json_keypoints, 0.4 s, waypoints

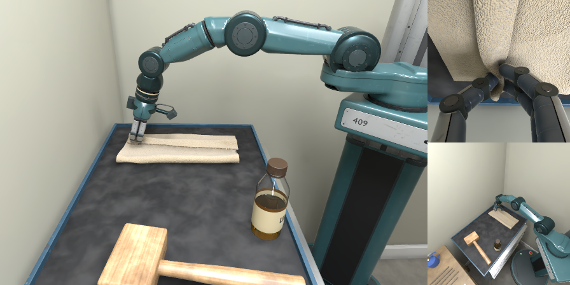R 444 -536 921, 17 -24 -96, 71 71 -5, 0, tips 0 -7 123, 10 7 123, -10 8 124. Camera 838 87 1316, -66 -56 -50, -66 75 4
{"arm": {"points": [423.4, -508.1, 1035.9, 436.6, -543.6, 921.5, 450.9, -529.2, 920.5], "thumb": [0.0, -7.4, 123.2], "index": [9.7, 6.8, 123.5], "middle": [-9.7, 7.8, 124.0]}}

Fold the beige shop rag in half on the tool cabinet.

{"arm": {"points": [423.6, -508.1, 1035.9, 429.1, -551.2, 922.1, 458.6, -521.6, 920.0], "thumb": [0.0, -18.9, 122.3], "index": [9.7, 18.4, 122.9], "middle": [-9.7, 17.1, 122.9]}}
